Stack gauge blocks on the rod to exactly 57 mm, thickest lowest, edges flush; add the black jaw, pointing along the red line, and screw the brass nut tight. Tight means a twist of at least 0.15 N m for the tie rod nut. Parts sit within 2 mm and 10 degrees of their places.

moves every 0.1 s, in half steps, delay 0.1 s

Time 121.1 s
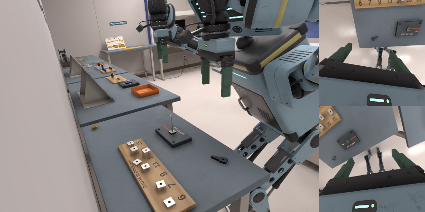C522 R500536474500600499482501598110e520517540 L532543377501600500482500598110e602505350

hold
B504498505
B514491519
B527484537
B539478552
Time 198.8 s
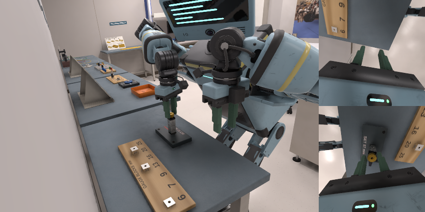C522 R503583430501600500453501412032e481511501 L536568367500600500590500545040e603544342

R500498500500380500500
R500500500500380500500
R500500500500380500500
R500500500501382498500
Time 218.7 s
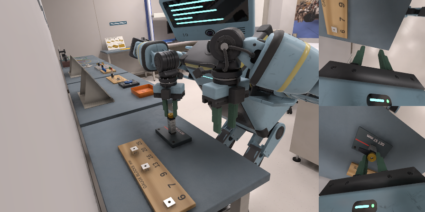C522 R503584430500600500583500444025e474523501 L536568367500600500590500545040e603544342

R500500500500614500500e516466501
R500500500500614500500
R500500500502614501500
R500498500502614501500
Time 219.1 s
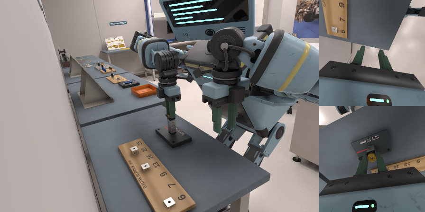C522 R503584430501600500514500401025e478516501 L536568367500600500590500545040e603544342

R500498500501606503500
R500498500502566501500
hold
R500500500500504500500
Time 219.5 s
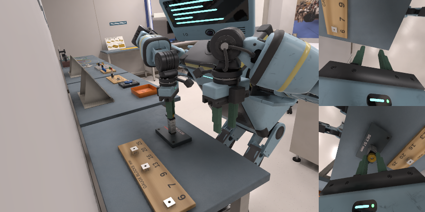C522 R503584429500600500465501406024e480512501 L536568367500600500590500545040e603544342

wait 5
R500502500
hold
hold
R500502500500538500500
R500502500500574500500
R499502502500588500500
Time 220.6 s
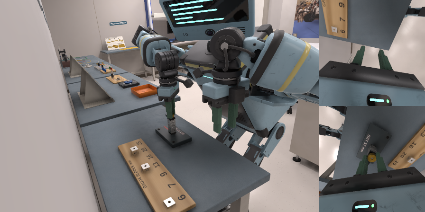C522 R503584429500600500448500415025e482510501 L536568367500600500590500545040e603544342

R499500502500582500500
R500500500500552500500
hold
hold
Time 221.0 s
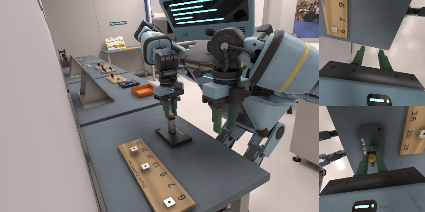C522 R503584429500600500415500448024e484507501 L536568367500600500590500545040e603544342

hold
R500500500500456500515e494508498
R500500500500412500508
R500500500501394498500
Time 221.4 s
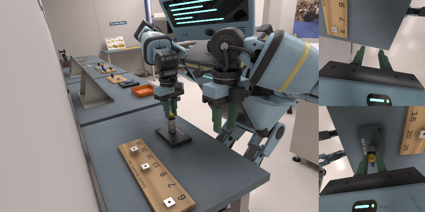C522 R503584429500600500422500437026e484508501 L536568367500600500590500545040e603544342

R500500500501392498500
R500500500500394500500
R500500500500394500500
R500500500500392500500
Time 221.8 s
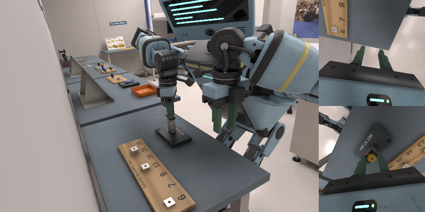C522 R503584429501600500490500400032e479515501 L536568367500600500590500545040e603544342

R500500500500394500500e487526498
R500502500500394500500
R500500500501394498500
R500500500501392498500
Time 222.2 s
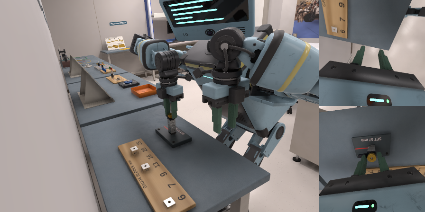C522 R503584430500600500572500431032e475523501 L536568367500600500590500545040e603544342

R500500500500392500500e491520499
R500500500500394500500
R500500500500394500500
R500502500501392498500
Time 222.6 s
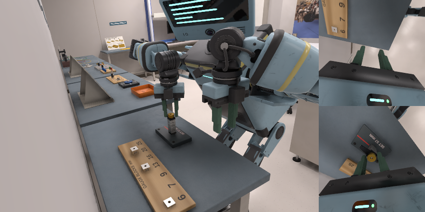C522 R503584430499600500600501503032e473528500 L536568367500600500590500545040e603543342

R500500500501392498500
R501500498501394498500e497514498
R500500500500408500480
R500500500500484500500
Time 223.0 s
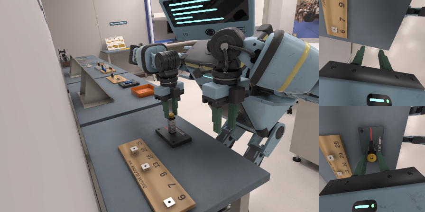C522 R503584429500600500568500574031e472532500 L536568367500600500590500545040e603544342

R500500500500566500500
R500500500500606500500
R500500500499614502500
R500500500499614502500e509470504
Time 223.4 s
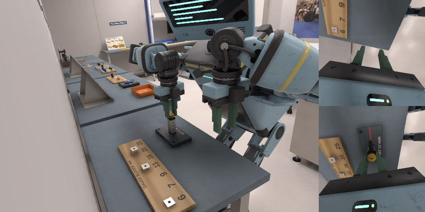C522 R503584429500600500593500537025e472529500 L536568367500600500590500545040e603544342

R500500500499614502500
R502500501499612502500
R502500501500612500500
R502500501500612500500
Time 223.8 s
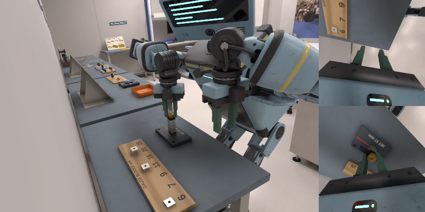C522 R503584430500600500589500455025e474523501 L536568367500600500590500545040e603544342

R500500500499614502500e515468503
R501500498499614502500
R500498500502614501500
R500498500502614501500
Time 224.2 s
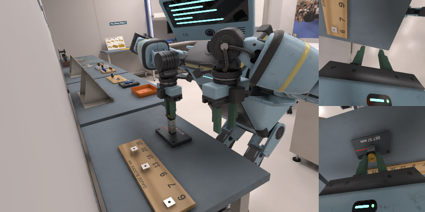C522 R503584430500600500536500407025e476519501 L536568367500600500590500545040e603544342

R500500500499606502500
R500500500500568500500
hold
hold
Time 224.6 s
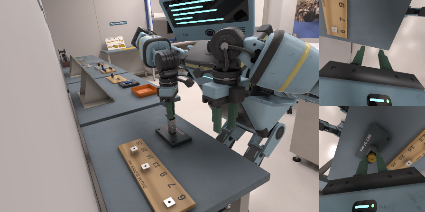C522 R503584429501600500466500406024e480513501 L536568367500600500590500545040e603544342

hold
R500500500502538501500e513482499
R500500500502574501500
R500498500499586502500
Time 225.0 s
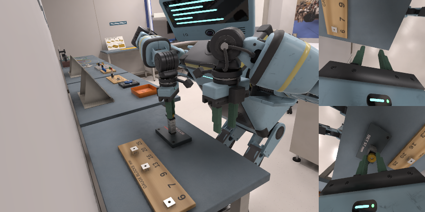C522 R503584429500600500449500414025e482510501 L536568367500600500590500545040e603544342

R499498502500582500500
R500500500500552500500
R500500500
R500500500500504500500
